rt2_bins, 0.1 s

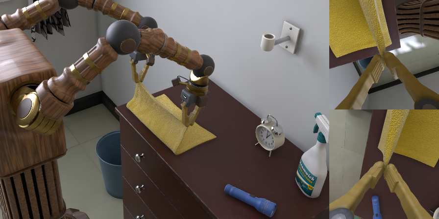R 495 -345 997, -20 -1 -98, 98 4 -20, 2. L 485 -38 997, -20 -1 -98, -98 -4 20, 3. Camera -230 -1236 1943, 45 64 -62, 83 -56 3

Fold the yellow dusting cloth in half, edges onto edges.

0 128 128 128 128 128 128 248 128 128 128 128 128 128 249
